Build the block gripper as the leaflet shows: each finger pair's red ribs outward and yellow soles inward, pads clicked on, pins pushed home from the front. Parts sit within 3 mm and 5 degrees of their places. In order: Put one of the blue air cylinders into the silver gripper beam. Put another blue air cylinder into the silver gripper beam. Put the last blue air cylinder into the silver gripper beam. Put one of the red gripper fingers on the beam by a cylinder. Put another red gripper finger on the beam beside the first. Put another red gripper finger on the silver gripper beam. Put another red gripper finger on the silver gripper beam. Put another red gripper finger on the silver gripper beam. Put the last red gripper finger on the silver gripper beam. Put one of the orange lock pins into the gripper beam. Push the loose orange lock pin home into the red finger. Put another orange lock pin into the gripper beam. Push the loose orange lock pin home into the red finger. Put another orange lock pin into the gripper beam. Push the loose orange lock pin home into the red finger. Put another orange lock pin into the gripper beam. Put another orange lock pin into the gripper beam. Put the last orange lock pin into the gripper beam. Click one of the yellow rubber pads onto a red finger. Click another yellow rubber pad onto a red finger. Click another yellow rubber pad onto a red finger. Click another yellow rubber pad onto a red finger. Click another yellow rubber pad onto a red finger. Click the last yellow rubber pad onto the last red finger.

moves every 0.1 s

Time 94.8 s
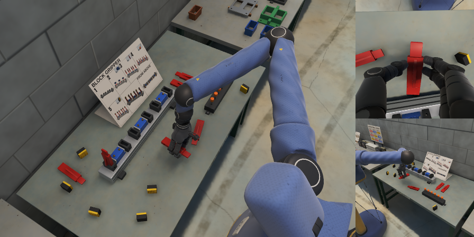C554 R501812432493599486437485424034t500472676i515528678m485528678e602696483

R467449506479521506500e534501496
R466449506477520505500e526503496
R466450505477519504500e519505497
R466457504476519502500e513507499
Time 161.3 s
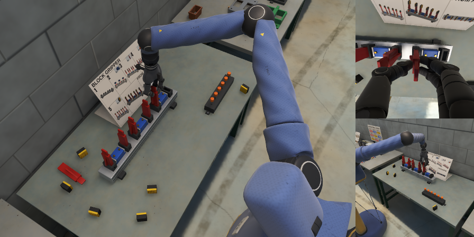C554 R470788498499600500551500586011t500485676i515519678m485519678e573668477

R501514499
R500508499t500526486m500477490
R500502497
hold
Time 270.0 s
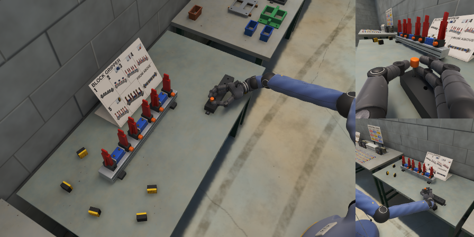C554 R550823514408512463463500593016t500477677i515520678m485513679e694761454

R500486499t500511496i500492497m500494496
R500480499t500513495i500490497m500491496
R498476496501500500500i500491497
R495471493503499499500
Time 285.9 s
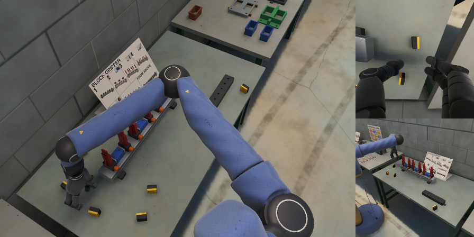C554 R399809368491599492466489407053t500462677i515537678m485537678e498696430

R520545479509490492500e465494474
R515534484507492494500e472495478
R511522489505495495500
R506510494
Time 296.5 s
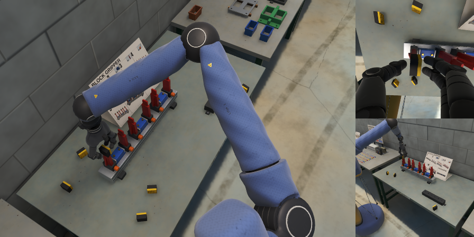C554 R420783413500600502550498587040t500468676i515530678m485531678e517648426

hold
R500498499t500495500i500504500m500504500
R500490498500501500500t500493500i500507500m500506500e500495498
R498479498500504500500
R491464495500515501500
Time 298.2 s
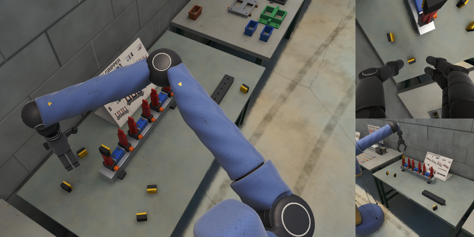C554 R384779400500600502548501412053t500461676i515537678m485537678e490665417

R474544487500546501500
R474544487500547501500
R474544488501547501500e471543485
R475545488501543501500e471526478
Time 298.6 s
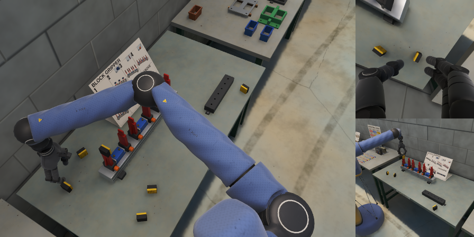C554 R372799395501600501479501402053t500461676i515537678m485537678e477685413

R479544489501537501500e474518477
R487543493501524501500e483524486
R494540497500510501500
R499532499500503501500
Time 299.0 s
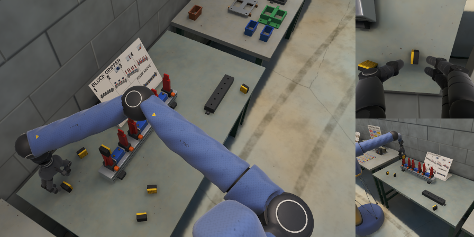C554 R367818393501600500450501413053t500461676i515537678m485537678e469695406

R500521500
R501510499
hold
hold
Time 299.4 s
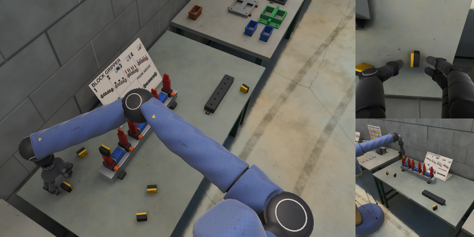C554 R367822393501600501450501413053t500461676i515537678m485537678e469699406

hold
R500499499
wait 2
R500505499t500504500i500496500m500495500
R501512499t500505500i500495500
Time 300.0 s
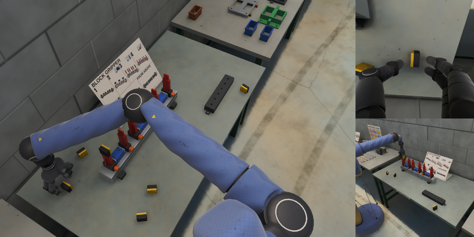C554 R367823393500600501450501413052t500462676i515537678m485536678e468700406

R501519498t500505500i500495500m500494500
R500521499t500505500i500495500m500495500
R500517499t500505500i500495500m500495500
R501510499500500501500t500505500i500495500m500494500
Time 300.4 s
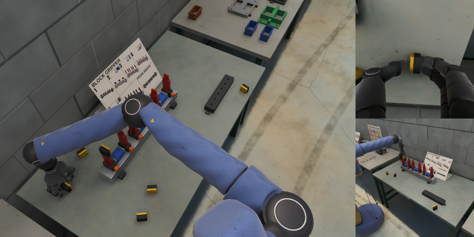C554 R367832393501600501450501413039t500469676i515530678m485529678e467706405

R501503498t500505500i500495500m500495500
Rt500505500i500495500m500495500
R500499499t500505500i500495500m500495500
Rt500505500i500495500m500495500
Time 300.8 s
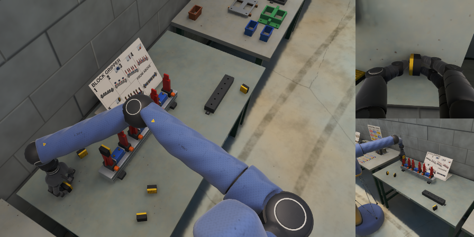C554 R367833393500600500450500413027t500475676i515524678m485523678e468706406

Rt500505500i500495500m500494500
Rt500501500i500499500m500499500
Rt500510496i500492497m500492497
Rt500520491i500484494m500484493
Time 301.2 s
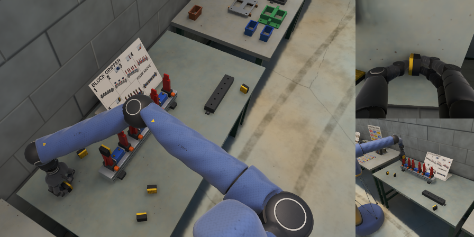C554 R367833393500600500450500413021t500478676i515522678m485521678e468706406

R500497499t500528486i500478491m500477490
R500489498t500526488m500478491
R500479498t500526488e500487500
R501465499500498500500m500478491e502479501
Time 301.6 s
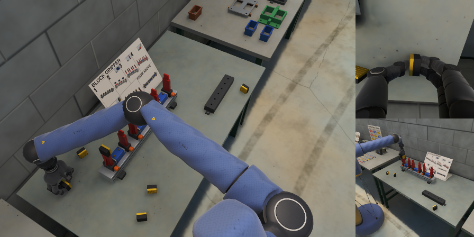C554 R367827393500600501451500413019t500479675i515521677m485520678e469703407

R504454501500494500500e505472503
R513449507500483500500e512462508
R523448514500471499500
R530448520500461499500
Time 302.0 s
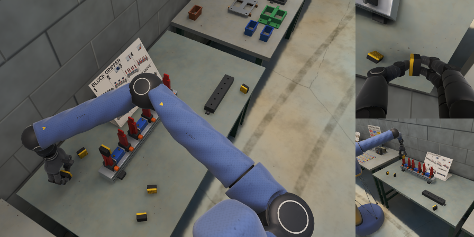C554 R374805398499600501481501402019t500479675i515521677m485520678e476686411

R533448522500455500500
R534448522500453499500e533448511
R534449523500453499500e532448506
R534448522500454499500e534450504
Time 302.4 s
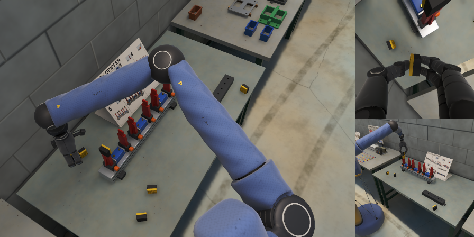C554 R390783408498600502550502414019t500479675i515521677m485520678e492662417

R534448522500454499500e535453502
R534450522500454499500e535455499
R534454522500455499500e534458497
R533465522500455499500e531466497
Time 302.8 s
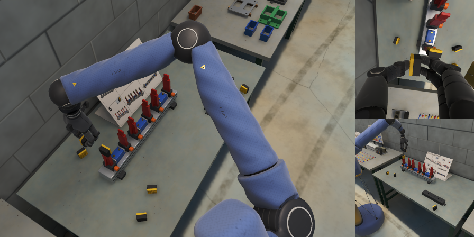C554 R405762418498600501594503466019t500479675i515521677m485520678e510640418

R533478522500454499500e528473498
R533489522500454499500e526479500
R533495522500453499500e525483500
R534500522500453500500e523486500
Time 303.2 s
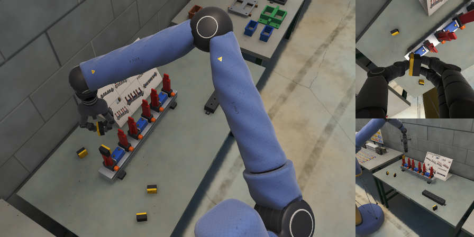C554 R420759428498600500593502537019t500479675i515521677m485520678e523629417

R534504521500454500500e522489502
R532514519500458500500e522509517
R527525516500463500500e522533533
R518528512500475500500e515539532
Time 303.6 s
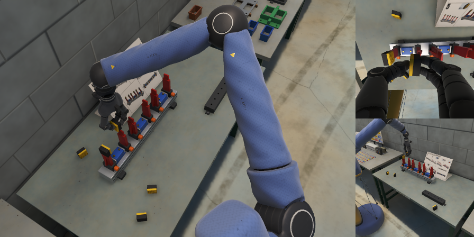C554 R433767436498600499556502583019t500479675i515521677m485520678e534632424

R508521505500488500500e506532522
R502509499e500519512
Re498508504
R500497497
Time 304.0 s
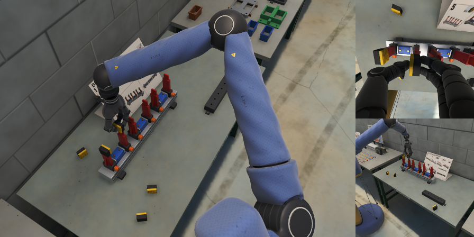C554 R434772437498600499551501586019t500479675i515521677m485520678e537640430

hold
hold
hold
hold
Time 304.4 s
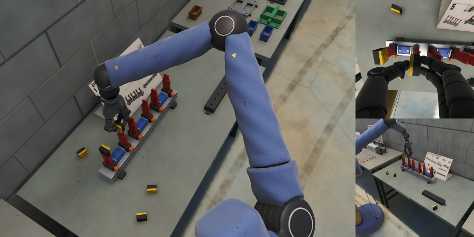C554 R434772438498600499551501586019t500479675i515521677m485520678e537640430

hold
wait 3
R500498498
hold
hold
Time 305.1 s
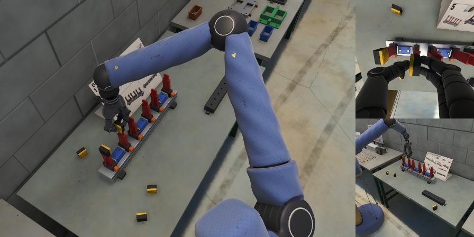C554 R434772437498600499551501586019t500479675i515521677m485520678e537640430

R500500498501499499500e496507503
R500501498502498499500e496510505
R499503499502498499500e495511505
R500504499503498499500e494511504
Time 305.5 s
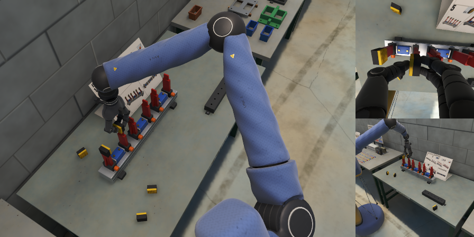C554 R434773437500600502549498587019t500479675i515521677m485520678e536642431

R500505498e497513506
R500504498t500525489i500478491e498514507
R500504498e498515507
R500504498e498515507
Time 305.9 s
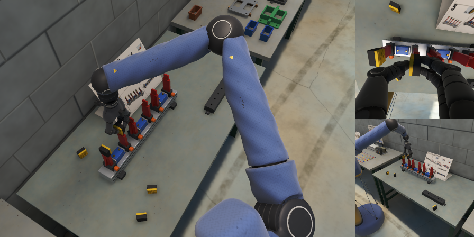C554 R434776437500600503548497588019t500479675i515521677m485520678e536647433

Re498509504
R500500498
hold
hold
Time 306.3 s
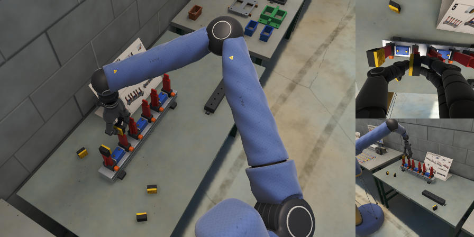C554 R434776437500600503548497588019t500479675i515521677m485520678e536649434

R500503499
R500508499
R500513498
R500515498e497520508
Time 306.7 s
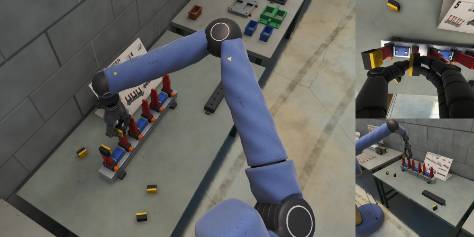C554 R434781437500600503548497588019t500479676i515521677m485520678e535651435

R500513498e499524510
R500510499e499521509
R500504499e498512505
R500504498e497508502
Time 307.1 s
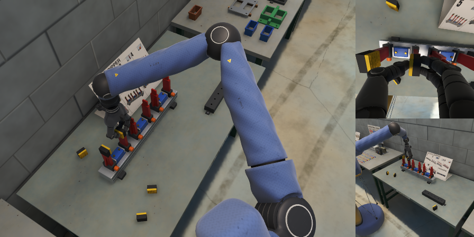C554 R434784437500600503548497588019t500479675i515521677m485520678e535657438

R500503498
R500501499
R500499499
R500497499
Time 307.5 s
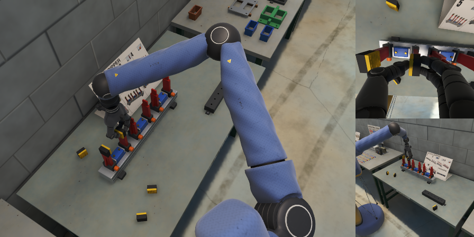C554 R434783437500600503548497588019t500479676i515521677m485520678e536658438

R500495498
R500494498
hold
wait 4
R500497498t500513495i500489496m500488496
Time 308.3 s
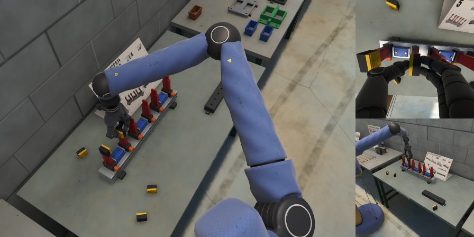C554 R434783437500600503548497588020t500478676i515521678m485520678e536657438

R500498498t500500499i500499500m500499500
Rt500499500i500501500m500501500
Rt500498500i500503500m500503500
Rt500498500i500504500m500504500
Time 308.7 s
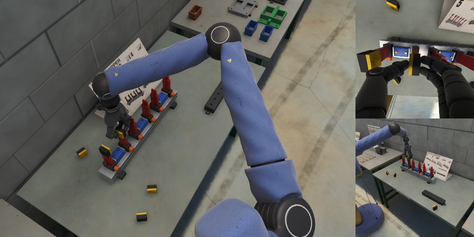C554 R434783437500600503548497588024t500476676i515523678m485522678e536657438

Rt500494500i500507500m500508500
Rt500494500
hold
Ri500501500
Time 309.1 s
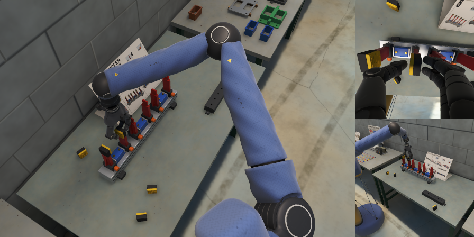C554 R434783437500600503548497588038t500470676i515530678m485530678e536657438

hold
R500498499t500495501i500504500m500504500
R500491498t500492501i500507500m500507500
R501483496t500493500
R503475490500498500500
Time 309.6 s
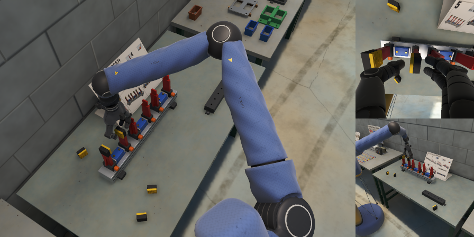C554 R434780437500600503548497588050t500463677i515535678m485535678e537655437

R506472480499496500500
R510478465499493500500
R515488452500490499500
R517493446499489499500e504490497
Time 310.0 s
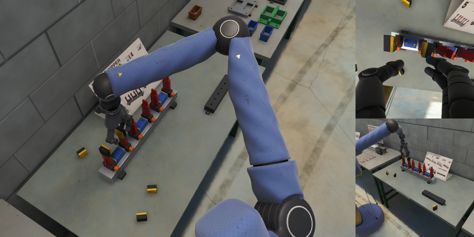C554 R439771423500600503538497592053t500462676i515537678m485537678e541649436

R517496444499488499500
R517505444499488499500
R517515444498489500500
R517527444498489500500e488512502
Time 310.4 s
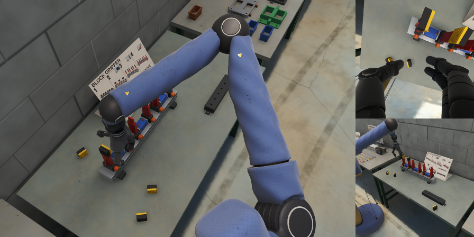C554 R446773399499600502521498598053t500462676i515537678m485537678e540647435

R518536444498488499500e480516501
R517540444498488499500e474520501
R517540444498489500500
R518540444499489500500
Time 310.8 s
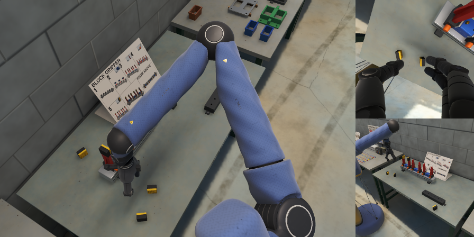C554 R453791375500600501504499600053t500462676i515537678m485537678e527655434

R517540448499489501500
R512539460499492501500
R508539473499495500500e474532499
R505539486499497500500e483531502
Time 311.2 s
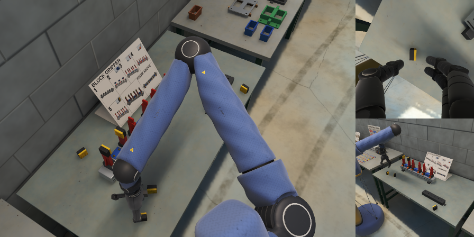C554 R458809357499600500491500600053t500462676i515537678m485537678e511668432

R502536495e491531505
R500527499e496525506
R500517499e498517504
R500508499e501509503
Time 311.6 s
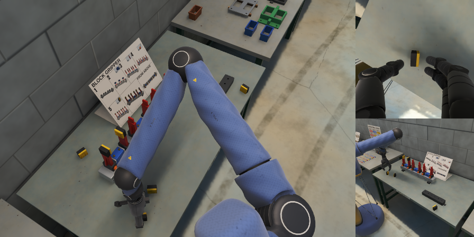C554 R459822356499600500490500600053t500462676i515537678m485537678e507678433

hold
hold
hold
hold
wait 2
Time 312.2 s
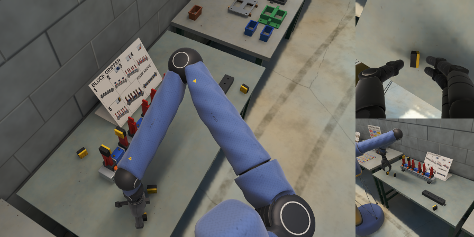C554 R458823356499600500490500600053t500462676i515537678m485537678e507678433

hold
hold
R500505499t500504500i500495500m500494500
R500512498
R500518498t500505500i500495500m500494500
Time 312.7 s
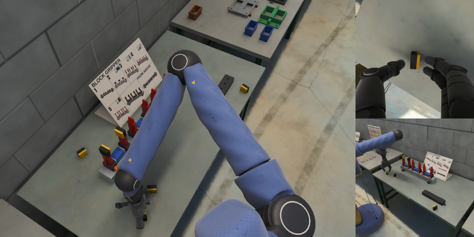C554 R459826356499600499490500600045t500465676i515533678m485532678e506681433

R500521499500500500500t500504500i500495500m500494500
R500517499t500504500i500495500m500494500
R500510498t500504500i500495500m500494500
R500504498t500504500i500495500m500494500
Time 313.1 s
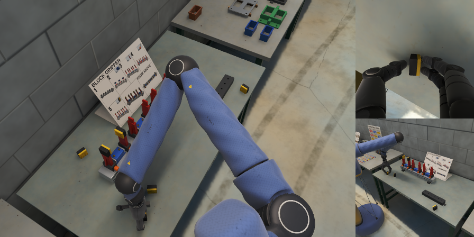C554 R458833356499600499490501600034t500470676i515527678m485526678e505687434

Rt500504500i500495500m500494500
Rt500504500i500495500m500494500
Rt500504500i500495500m500494499
Rt500504500i500495500m500494499
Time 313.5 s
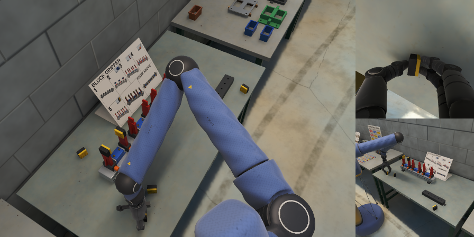C554 R459833356499600499490501600024t500474676i515522678m485520678e505688434

Rt500499500i500495500m500498500
Rt500505499i500496499m500496499
Rt500516494i500489495m500488495
R500498499t500527489i500482492m500481492
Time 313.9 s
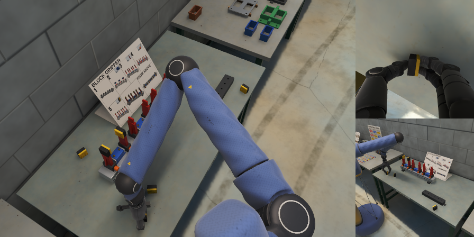C554 R459833356499600499490501600020t500476676i515519678m485518678e505688434

R500491499t500528487i500480491m500479490
R500483499t500527488i500480492m500478491e505485500
R500471500i500479492
R499460505500501500500
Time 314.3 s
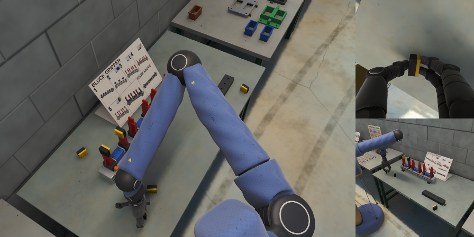C554 R459824357499600499490500600019t500477675i515519677m485518678e506681433

R497454519500504500500
R495453533500506499500e541463510
R493454545500508499500e547466511
R491454552500510499500e550471511
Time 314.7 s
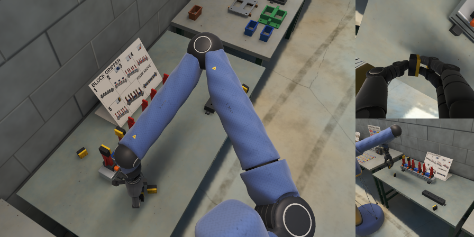C554 R456804373499600499501501600019t500477675i515519678m485517678e523666437

R491454555500510500500e549474508
R491454554500510500500e543476504
R491453554501510499500
R491454554501510499500
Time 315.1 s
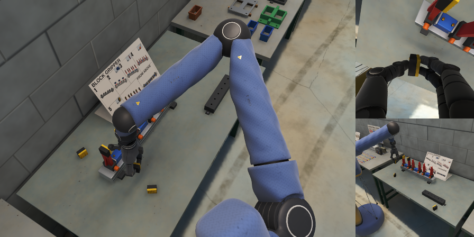C554 R453783398499600499516501599019t500477675i515519678m485517678e543654439

R492457554501510500500
R492462555501511500500
R491474555501511499500e511493499
R491486554501510499500e503497499
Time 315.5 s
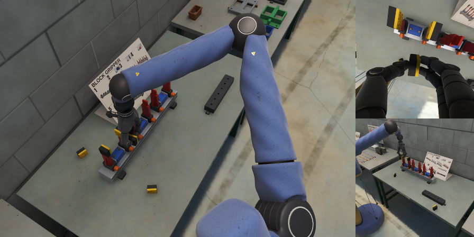C554 R450770423499600498532502595019t500477675i515519678m485517678e553649438

R490494554502510500500
R491498554502510500500
R492500553501509500500
R493500548501509500500
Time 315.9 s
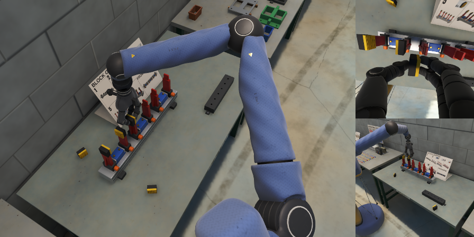C554 R447769448499600498545502589019t500477675i515519678m485517678e553651439

R495504535502507500500
R496508520502504500500
R498506507
R499501500
